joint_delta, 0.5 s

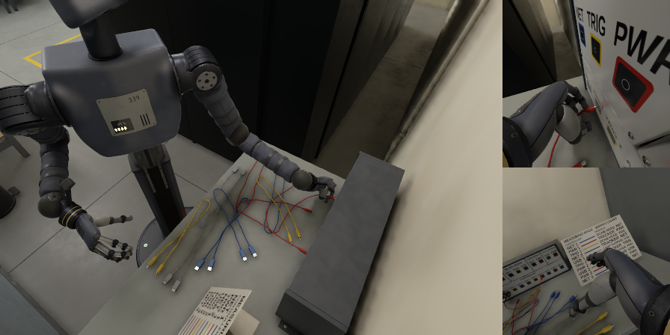R joints -43 7 9 138 74 -43 -2, 314 -115 242, 22 86 -46, 97 -14 20, 96, tips 15 -12 123, 21 106 124, 4 106 125, -13 107 122, -28 104 102. L joints -5 20 22 86 -24 -71 117, 382 614 42, 42 26 -87, 51 -86 0, 0, tips 14 -36 105, 19 -56 109, 7 -45 62, -10 -43 56, -22 -42 51. Torso joints 881. Base. Camera 777 25 979, -56 30 -77, 44 90 3

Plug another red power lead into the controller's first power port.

R501500500499499500501500t500500500i500500500m500500500r500500500l500500500 L506502499494500502499500t505480487i504519487m500500499r500499499l500500500 B500500500
